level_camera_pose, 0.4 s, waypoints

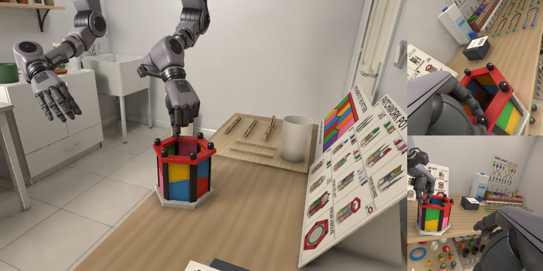R -366 243 728, 46 89 -2, 43 -24 -87, 96, tips 15 -12 123, 26 105 124, 5 106 125, -16 106 122, -40 102 103. L -65 274 671, -1 100 0, -46 -1 89, 3, tips 15 -33 124, 21 -58 126, 5 -45 63, -12 -42 56, -28 -40 51. Base. Camera 426, 1 39 92, 100 -2 0
R408561432546589498543476413096t500500500i500500500m500500500r500500500l500500500 L484568418499600500454499589003t500500500i500500500m500500500r500500500l500500500 B500500500

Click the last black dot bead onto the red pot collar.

L484568418499600500454499589008t499504500i500496500
